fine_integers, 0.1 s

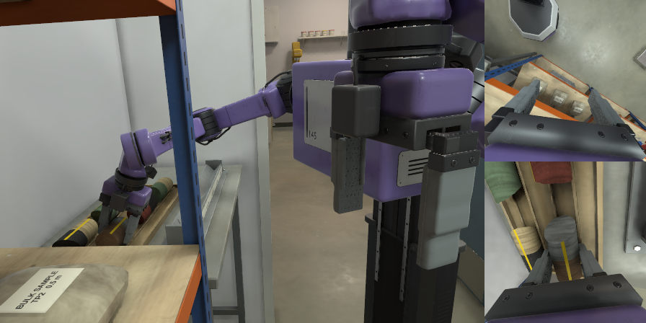R 581 -163 51, 36 -15 -92, -84 37 -39, 51. L 330 401 270, 0 0 -100, 0 100 0, 94. Base. Camera 527 618 403, -30 -91 -27, -94 33 -5
58074,-16297,5059,-15746,24116,-4813,5088,32973,40051,27000,-4,-31412,-5,9400,0,0,0

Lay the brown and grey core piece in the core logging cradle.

57961,-16263,5752,-15811,24203,-4700,4097,32919,40057,27008,-3,-31418,-2,9400,-8,0,0
